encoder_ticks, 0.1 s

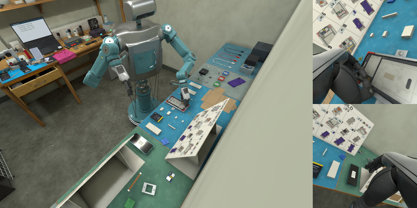R joints 65 45 -20 121 55 -115 39, 488 -289 299, 0 0 -100, 100 0 0, 96, tips 15 -12 123, 21 106 124, 4 106 125. L joints 56 27 -62 94 26 -71 50, 566 106 18, 0 0 -100, -99 15 0, 0, tips 17 -35 106, 19 -54 108, 6 -44 70. Torso joints 280. Base. Camera 1135 -442 846, -60 32 -73, 49 87 -2
2792,2561,1824,3421,2672,740,2487,96,15,-12,123,21,106,124,4,106,125,2685,2354,1340,3115,2342,1238,2613,0,17,-35,106,19,-54,108,6,-44,70,280,0,0,2048

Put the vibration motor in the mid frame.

2793,2560,1824,3421,2672,739,2487,96,15,-12,123,21,106,124,4,106,125,2685,2354,1339,3114,2342,1239,2613,2,17,-33,106,19,-56,108,6,-44,70,280,0,0,2048
